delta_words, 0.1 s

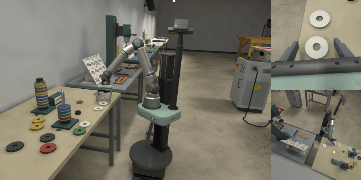R -232 561 1365, -3 68 -73, -100 0 4, 88. Base. Camera 601, 1 33 94, 100 -3 0

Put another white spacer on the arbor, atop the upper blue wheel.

R left 1 down 18 near 4 tipaway 0
